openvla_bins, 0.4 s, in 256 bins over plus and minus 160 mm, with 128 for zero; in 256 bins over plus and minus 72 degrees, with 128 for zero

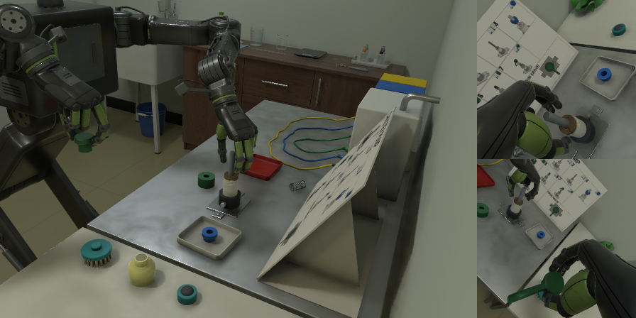R -299 -44 783, -7 88 46, 98 16 -15, 30, tips 16 23 124, 24 67 125, 7 69 125, -10 43 56, -22 42 51. L -17 10 955, -7 89 46, -62 -40 68, 46, tips 15 -17 124, 24 -77 125, 6 -77 125, -10 -40 66, -21 -39 60. Base. Camera 563, 7 -89 -46

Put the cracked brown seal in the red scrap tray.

128 128 128 128 128 128 41 128 128 128 128 128 128 128 128 128 128 128 128 128 128 128 127 139 134 128 128 128 122 128 128 128 128 128 128 128 128 128 128 128 128 128 128 128 128 128 128
